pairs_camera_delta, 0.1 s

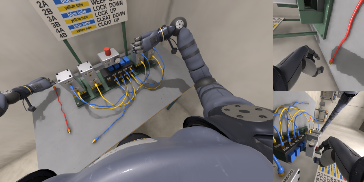R -5 -237 509, -71 -15 69, -57 70 -43, 12, tips 15 28 124, 15 66 125, 7 44 75, -10 40 66, -21 39 60. L -627 -46 656, -44 -20 88, -82 49 -30, 15, tips 15 -26 124, 15 -68 125, 6 -43 74, -10 -40 66, -21 -40 59. Base. Camera 598, 0 -53 -85

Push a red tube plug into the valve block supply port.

R: position x=+0 y=+0 z=+0 grip=-1 thumb thumb_x=+1 thumb_y=+0 thumb_z=+0 index index_x=+0 index_y=+0 index_z=+0 middle middle_x=+0 middle_y=+0 middle_z=+0 ring ring_x=+0 ring_y=+0 ring_z=+0 little little_x=+0 little_y=+0 little_z=+0 | L: position x=-1 y=+8 z=+13 rotation rx=+0.0 ry=-0.1 rz=+0.0 grip=-1 thumb thumb_x=+0 thumb_y=+0 thumb_z=+0 index index_x=+0 index_y=+0 index_z=+0 middle middle_x=+0 middle_y=+0 middle_z=+0 ring ring_x=+0 ring_y=+0 ring_z=+0 little little_x=+0 little_y=+0 little_z=+0
